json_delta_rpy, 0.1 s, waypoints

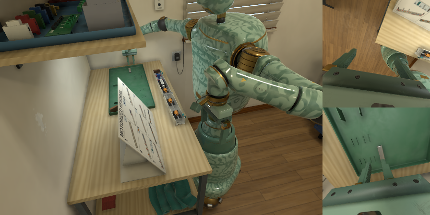R 396 -664 71, 1 0 -100, 99 -15 1, 30. L 311 383 248, 0 1 -100, 0 -100 -1, 110. Base. Camera 616 797 735, -23 -76 -61, -94 33 -6

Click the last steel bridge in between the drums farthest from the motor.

{"right": {"position": {"x": -0.2, "y": 1.3, "z": 2.1}, "rotation": {"roll": 0.0, "pitch": 0.1, "yaw": 0.0}}, "left": {"position": {"x": -0.5, "y": 1.4, "z": -0.3}, "rotation": {"roll": -0.5, "pitch": 0.0, "yaw": 0.1}}, "base": {"forward": 9.6, "left": -16.4, "turn_left": 2.3}}
